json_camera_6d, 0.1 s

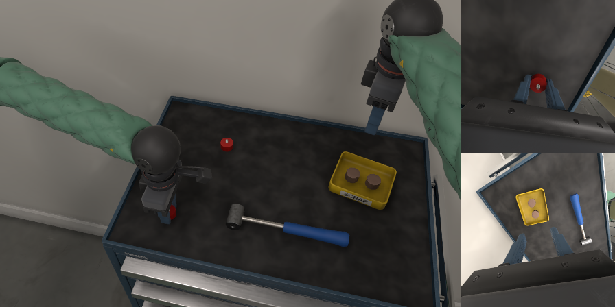R 279 -69 824, 0 64 77, -44 69 -57, 50. L -135 126 935, -1 64 77, -23 75 -62, 29. Camera 817, 0 -64 -77
{"right": {"position": [0.279, -0.069, 0.824], "rotation": [0.897, 0.342, -0.281, -0.442, 0.692, -0.571], "gripper": 0.050}, "left": {"position": [-0.135, 0.126, 0.935], "rotation": [0.973, 0.183, -0.141, -0.231, 0.748, -0.622], "gripper": 0.029}}

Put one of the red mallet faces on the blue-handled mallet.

{"right": {"position": [0.278, -0.068, 0.823], "rotation": [0.893, 0.350, -0.282, -0.450, 0.681, -0.578], "gripper": 0.050}, "left": {"position": [-0.135, 0.124, 0.931], "rotation": [0.973, 0.183, -0.142, -0.231, 0.748, -0.622], "gripper": 0.020}}
